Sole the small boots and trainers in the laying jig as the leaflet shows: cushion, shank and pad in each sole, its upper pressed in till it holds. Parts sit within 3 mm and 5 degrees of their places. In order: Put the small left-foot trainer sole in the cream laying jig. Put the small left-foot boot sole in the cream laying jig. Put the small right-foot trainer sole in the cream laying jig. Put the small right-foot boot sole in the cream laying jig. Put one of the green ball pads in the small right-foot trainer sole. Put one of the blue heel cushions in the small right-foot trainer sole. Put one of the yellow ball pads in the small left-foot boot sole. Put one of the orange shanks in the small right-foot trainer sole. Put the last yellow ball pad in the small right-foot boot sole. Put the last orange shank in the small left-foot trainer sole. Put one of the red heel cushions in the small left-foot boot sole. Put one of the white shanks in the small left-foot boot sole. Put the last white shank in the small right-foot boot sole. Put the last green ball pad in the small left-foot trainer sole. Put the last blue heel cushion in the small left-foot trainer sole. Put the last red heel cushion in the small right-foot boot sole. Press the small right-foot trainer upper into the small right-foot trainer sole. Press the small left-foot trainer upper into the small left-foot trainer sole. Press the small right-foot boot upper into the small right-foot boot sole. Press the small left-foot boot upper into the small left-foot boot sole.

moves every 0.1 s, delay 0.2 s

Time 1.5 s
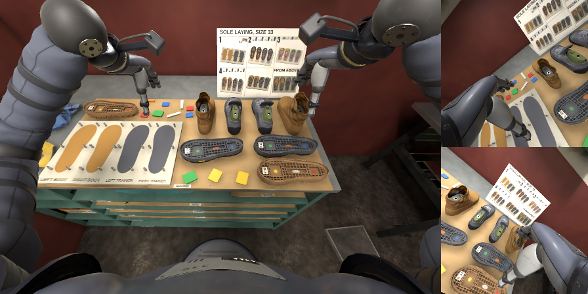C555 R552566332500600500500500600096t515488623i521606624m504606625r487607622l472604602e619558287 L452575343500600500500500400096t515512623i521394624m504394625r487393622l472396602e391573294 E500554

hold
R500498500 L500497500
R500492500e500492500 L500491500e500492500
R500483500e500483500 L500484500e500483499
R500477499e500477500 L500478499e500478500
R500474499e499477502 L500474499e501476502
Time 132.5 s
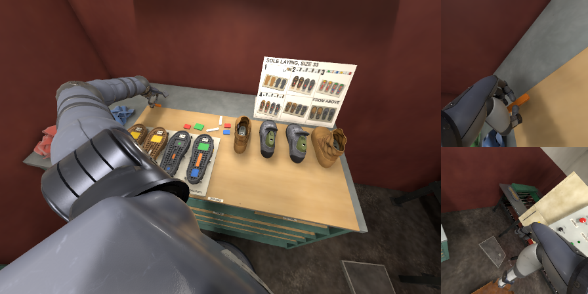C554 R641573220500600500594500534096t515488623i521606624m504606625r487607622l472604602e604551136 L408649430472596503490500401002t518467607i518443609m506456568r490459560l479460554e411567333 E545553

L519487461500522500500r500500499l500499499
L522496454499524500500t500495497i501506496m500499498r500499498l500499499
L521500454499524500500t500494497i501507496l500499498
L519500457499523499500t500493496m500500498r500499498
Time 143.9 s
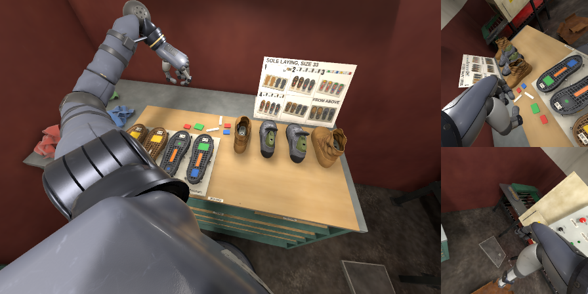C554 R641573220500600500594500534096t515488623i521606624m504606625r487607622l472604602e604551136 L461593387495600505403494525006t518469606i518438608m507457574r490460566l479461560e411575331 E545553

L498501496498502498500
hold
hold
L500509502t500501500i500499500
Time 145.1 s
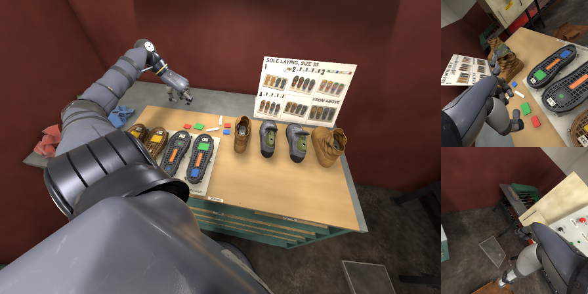C554 R641572221500600500594500534096t515488623i521606624m504606625r487607622l472604602e604551136 L458620390500600499405500530017t517476606i517430608m507457574r490460566l479461560e410580328 E545553

L498549510
L498547509t499504500i499496500
L499543508i500498500
L500533505
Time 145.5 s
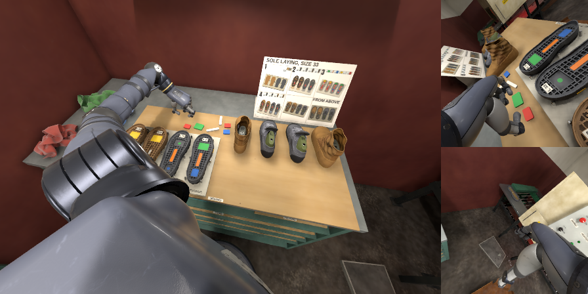C554 R641572221500600500594500534096t515488623i521606624m504606625r487607622l472604602e604551136 L457642395501600499405501530025t516481606i516425608m507457574r490460566l479461560e416587330 E545553

L500522502
L500510500
L500502500
hold
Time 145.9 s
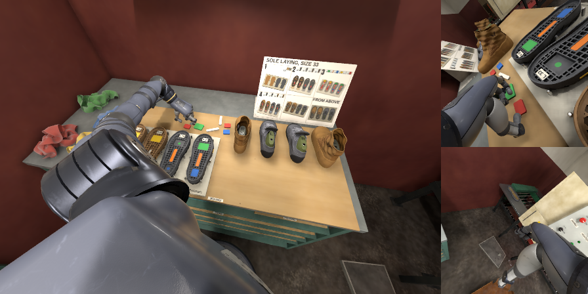C554 R641572220500600500594500534096t515488623i521606624m504606625r487607622l472604602e604551136 L457655396500600499405501530028t516483607i516423608m507457574r490460566l479461560e423593332 E545553

hold
L500500500
hold
hold
L499500500
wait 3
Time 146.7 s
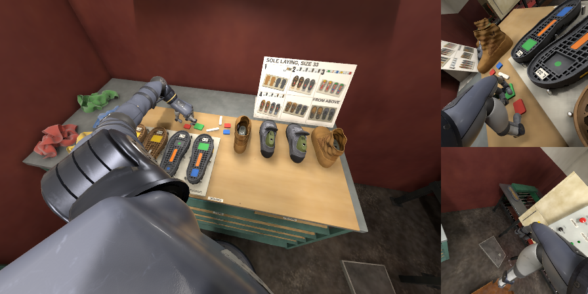C554 R641572220500600500594500534096t515488623i521606624m504606625r487607622l472604602e604551136 L457655397500600500405500530028t516483607i516423608m507457574r490460566l479461560e424593332 E545553

L500506500500501500500
L499513500
L500515500500501500500
L500512500
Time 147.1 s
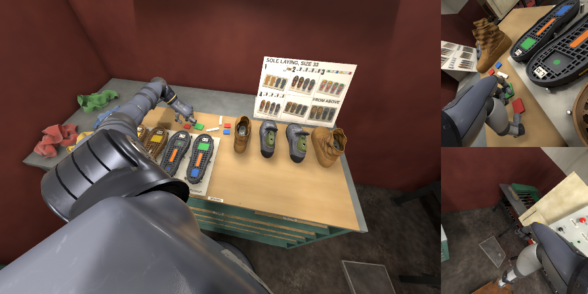C554 R641572221500600500594500534096t515488623i521606624m504606625r487607622l472604602e604551136 L457658397500600500405501531028t516483607i516423608m507457574r490460566l479461560e425594333 E545553

L500507499
hold
hold
Lt501496500i500504500
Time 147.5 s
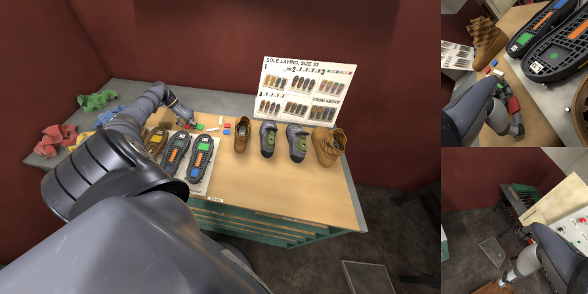C554 R641572220500600500594500534096t515488623i521606624m504606625r487607622l472604602e604551136 L456661396500600500405500532028t516483607i516423608m507457574r490460566l479461560e427595333 E545553

Lt501495500i500505500
Li501505500
Lt501497500i501505500
Lt500498500i500505500
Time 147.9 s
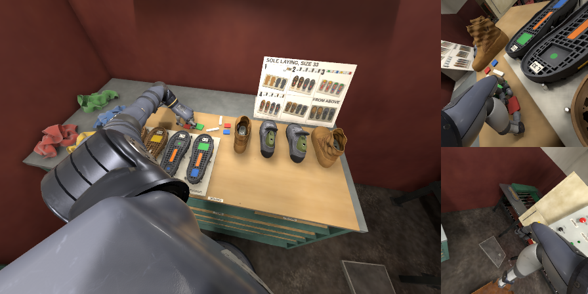C554 R641572220500600500594500534096t515488623i521606624m504606625r487607622l472604602e604551136 L456661396500600500405500532021t516479607i517428608m507457574r490460566l479461560e427595333 E545553

Li500505500
Lt500497500i500505500
Lt500500499i500501499
Lt501497498i501503498m500500498r500500498l500500498
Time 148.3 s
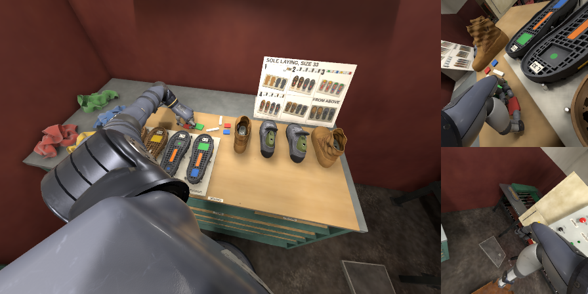C554 R641572221500600500594500534096t515488623i521606624m504606625r487607622l472604602e604551136 L456661396500600500405500532018t517478607i517432608m507457574r490460566l479461560e427595333 E545553

Lm500500497r500500497
Lt500496499i501505499m500500497l500500497
L500500500m500500497r500500497
Lm500500497r500500497l501500498
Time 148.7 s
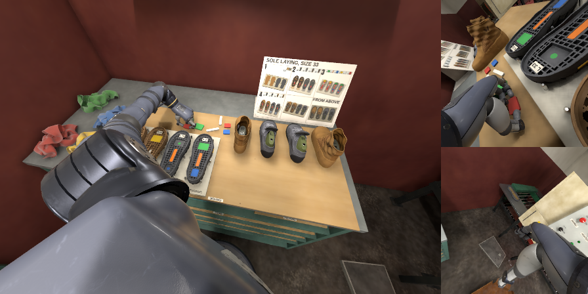C554 R641572220500600500594500534096t515488623i521606624m504606625r487607622l472604602e604551136 L456661396500600500405500532017t518477607i517432608m507457571r490460563l479460557e427595333 E545553

L500496500m500500497r500500497l501499498
L500491500
L500486500m500500497r500499498l500500498
L500484500
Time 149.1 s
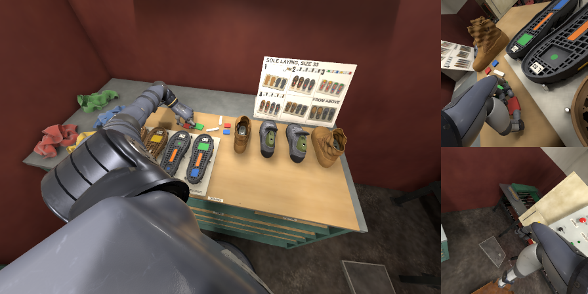C554 R641572220500600500594500534096t515488623i521606624m504606625r487607622l472604602e604551136 L456660396500600500405500532017t517477607i517432609m507457568r490460560l479460555e426595333 E545553

L499484500m500499498r499499498l500499498
L499487500
L500493500
Li501505497r500499499
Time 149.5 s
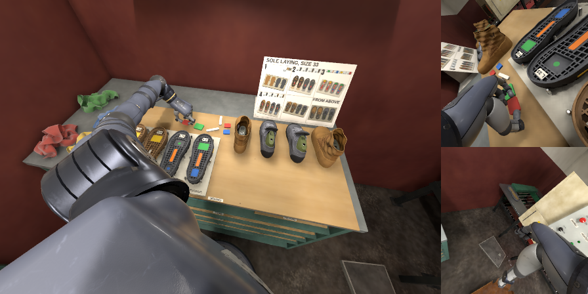C554 R641572221500600500594500534096t515488623i521606624m504606625r487607622l472604602e604551136 L456653397500600500405500532018t517477607i517432609m507456565r490459558l479459553e424593332 E545553

hold
hold
L499490499500499500500
L497482496500497501500
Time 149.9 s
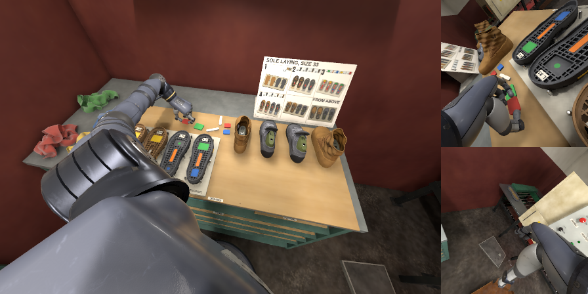C554 R641572220500600500594500534096t515488623i521606624m504606625r487607622l472604602e604551136 L456652397500600500405500532018t517477607i518432608m507456565r490458557l479459552e423592332 E545553

L488482489499491501500e475495483
L479485481498485501500e471505471
L472488476497480502500e471512462
L466495472496475502500
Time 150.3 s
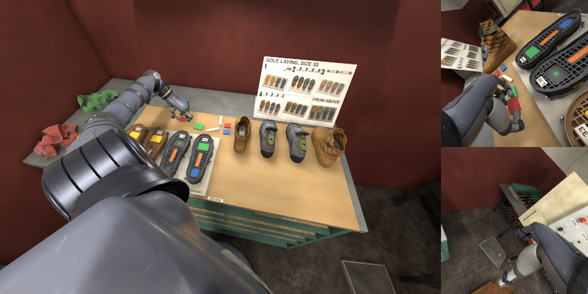C554 R641572220500600500594500534096t515488623i521606624m504606625r487607622l472604602e604551136 L451645392499600499402499519018t517477607i518432608m507456565r490458557l479459552e413592325 E545553

L462499471496472502500
L461499470496470502500
L460499469495470502500
L459500468495470501500
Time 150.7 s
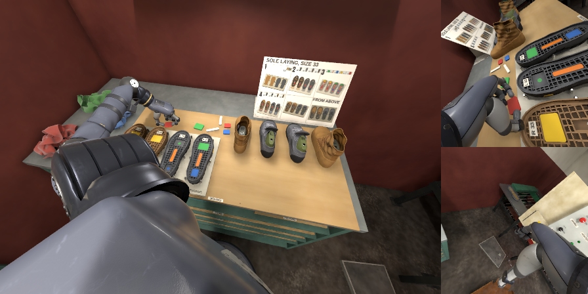C554 R641572220500600500594500534096t515488623i521606624m504606625r487607622l472604602e604551136 L437643381498600493402497483018t517477607i518432608m507456565r490458557l479459552e404596309 E545553

L460501467495470500500
L461500466495471500500
L462499466495471500500
L461499466496471499500
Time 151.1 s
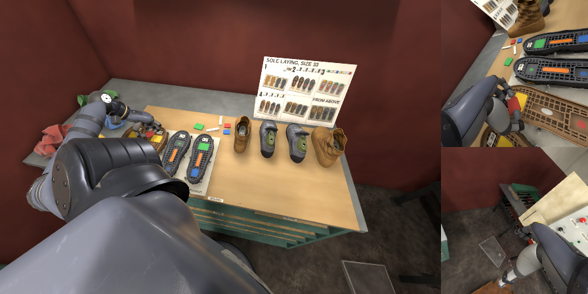C554 R641572221500600500594500534096t515488623i521606624m504606625r487607622l472604602e604551136 L417643364503599485423493436018t517477607i518432608m507456565r490458557l479459552e398602280 E545553

L461500466496471498500
L461501467496471498500
L464502471496474498500
L472505477497480498500
